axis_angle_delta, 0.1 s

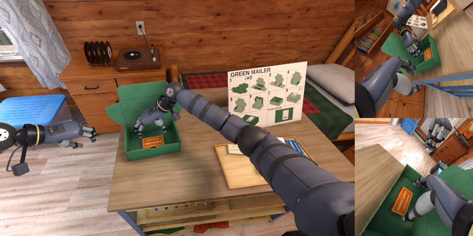R 581 -4 86, 1 2 -100, 0 100 2, 94, tips 15 -10 123, 21 97 125, 4 102 124, -13 103 121, -28 100 104. L 536 234 153, 29 -16 -94, -29 93 -25, 30, tips 15 -24 124, 24 -69 125, 7 -69 125, -10 -40 66, -22 -39 59. Base. Head -12 46. Camera 129 -17 633, 68 -15 -72, -22 -98 0

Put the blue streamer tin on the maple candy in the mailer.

right position: -0.8 -2.9 3.3; rotation: -0.32 0.49 -0.81 1.2; gripper: 8.4; thumb: 0.0 0.6 0.1; index: 0.0 -0.4 0.0; middle: 0.0 -0.7 0.1; ring: 0.0 -0.6 0.0; little: 0.0 -0.4 0.2
left position: 0.0 0.0 0.0; gripper: 2.9; thumb: 0.0 0.1 0.0; index: 0.0 0.0 0.0; middle: 0.0 0.0 0.0; little: 0.0 0.0 0.0
base: 0.0 0.0 0.0
